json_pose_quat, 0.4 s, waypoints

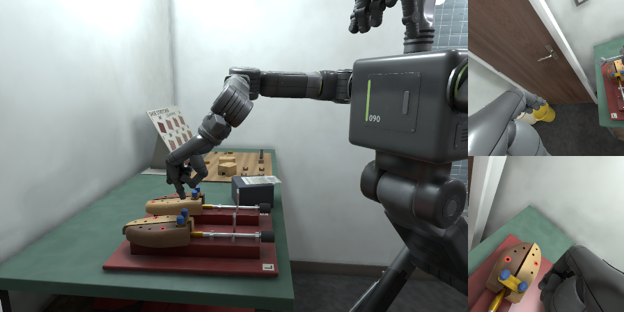R 587 -78 128, 1 0 -100, 89 -45 1, 0, tips 21 44 80, 17 49 125, 6 44 75, -10 40 67, -22 39 59. L 359 226 445, 0 0 -100, -100 -10 0, 96, tips 15 12 123, 21 -106 124, 4 -106 125, -13 -107 122, -28 -104 102. Base. Camera 736 569 361, -38 -90 -22, -92 39 0
{"right": {"position": [0.587, -0.078, 0.128], "rotation": [0.003, 0.851, 0.526, 0.003], "gripper": 0.000, "thumb": [0.021, 0.044, 0.080], "index": [0.017, 0.049, 0.125], "middle": [0.006, 0.044, 0.075], "ring": [-0.010, 0.040, 0.067], "little": [-0.022, 0.039, 0.059]}, "left": {"position": [0.359, 0.226, 0.445], "rotation": [0.003, 0.741, -0.671, 0.000], "gripper": 0.096, "thumb": [0.015, 0.012, 0.123], "index": [0.021, -0.106, 0.124], "middle": [0.004, -0.106, 0.125], "ring": [-0.013, -0.107, 0.122], "little": [-0.028, -0.104, 0.102]}, "base": [0.000, 0.000, 0.000]}

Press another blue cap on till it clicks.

{"right": {"position": [0.548, -0.156, 0.124], "rotation": [0.007, 0.850, 0.526, -0.002], "index": [0.017, 0.048, 0.125], "ring": [-0.010, 0.040, 0.066], "little": [-0.022, 0.039, 0.060]}, "left": {"position": [0.358, 0.224, 0.445], "rotation": [0.002, 0.737, -0.676, 0.002]}, "base": [0.000, 0.001, 0.000]}
